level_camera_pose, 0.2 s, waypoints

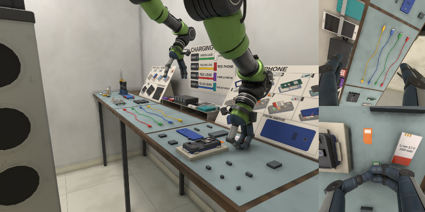R 257 281 600, -3 100 -2, 82 4 58, 0, tips 0 -5 128, 12 4 130, -12 4 130. L 83 62 1046, -7 100 -7, -73 -10 -67, 126, tips 0 75 145, 12 -74 147, -12 -74 147. Base. Camera 280, 0 21 98, 100 2 0
R564570400497600498582504558000t500500500i500500500m500500500 L521515511493600493427490433126t500500500i500500500m500500500 B500500500

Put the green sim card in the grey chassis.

Rt500496501i500504501m500504500 L521516512493599493427490433126
